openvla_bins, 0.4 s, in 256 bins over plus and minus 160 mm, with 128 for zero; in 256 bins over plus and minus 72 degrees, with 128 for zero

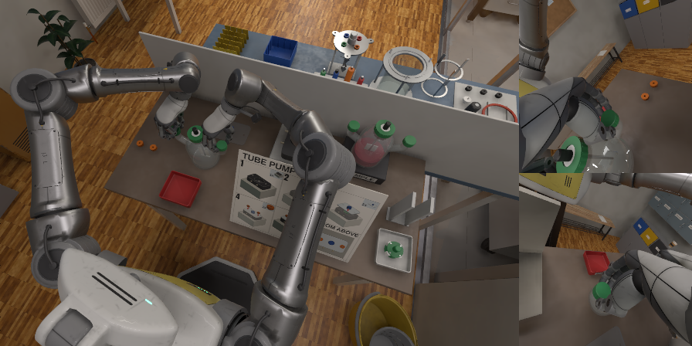R -128 -97 898, 2 42 91, -88 43 -18, 27, tips 15 29 134, 26 72 135, 7 71 135, -11 47 60. L -291 -149 918, 1 41 91, 68 -67 30, 30, tips 15 -26 134, 26 -74 136, 6 -71 135, -11 -47 60. Base. Camera 931, -2 -41 -91

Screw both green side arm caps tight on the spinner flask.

128 128 128 128 128 128 29 128 127 128 128 128 128 128 128 128 128 128 128 127 124 121 128 122 115 97 127 133 128 128 123 128 128 121 128 128 128 130 128 128 128
